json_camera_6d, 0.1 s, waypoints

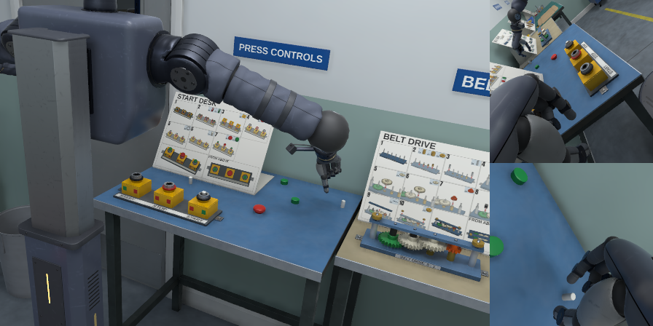R 264 74 1502, 17 93 34, 15 -36 92, 18, tips 15 24 125, 15 70 125, 6 43 74, -10 40 66, -21 39 60. L -567 -130 1598, 14 96 25, -85 -1 53, 19, tips 15 -23 125, 15 -70 125, 6 -43 74, -10 -41 66, -22 -39 59. Camera 700, 8 -92 -38
{"right": {"position": [0.264, 0.074, 1.502], "rotation": [-0.974, 0.105, 0.200, 0.150, -0.361, 0.921], "gripper": 0.018, "thumb": [0.015, 0.024, 0.125], "index": [0.015, 0.070, 0.125], "middle": [0.006, 0.043, 0.074], "ring": [-0.010, 0.040, 0.066], "little": [-0.021, 0.039, 0.060]}, "left": {"position": [-0.567, -0.130, 1.598], "rotation": [-0.507, 0.284, -0.814, -0.850, -0.011, 0.526], "gripper": 0.019, "thumb": [0.015, -0.023, 0.125], "index": [0.015, -0.070, 0.125], "middle": [0.006, -0.043, 0.074], "ring": [-0.010, -0.041, 0.066], "little": [-0.022, -0.039, 0.059]}}

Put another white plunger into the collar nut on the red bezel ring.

{"right": {"position": [0.289, 0.078, 1.513], "rotation": [-0.975, 0.105, 0.198, 0.148, -0.360, 0.921], "gripper": 0.018, "thumb": [0.015, 0.024, 0.125], "index": [0.015, 0.070, 0.125], "middle": [0.006, 0.044, 0.074], "ring": [-0.010, 0.040, 0.065], "little": [-0.021, 0.039, 0.059]}, "left": {"position": [-0.567, -0.130, 1.598], "rotation": [-0.507, 0.282, -0.815, -0.851, -0.011, 0.526], "gripper": 0.019, "thumb": [0.015, -0.023, 0.125], "index": [0.015, -0.070, 0.125], "middle": [0.006, -0.044, 0.073], "ring": [-0.010, -0.040, 0.065], "little": [-0.021, -0.039, 0.059]}}
